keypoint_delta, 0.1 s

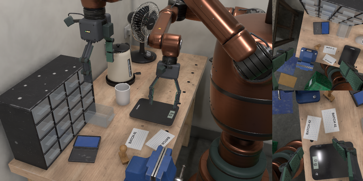R 116 680 950, -12 96 -25, -97 -6 23, 94. L -122 415 761, 0 100 0, 37 0 93, 138. Camera 823, 0 54 84, 100 1 0

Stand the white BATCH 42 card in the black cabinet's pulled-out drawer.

R508539460482494474497499518 L500500500
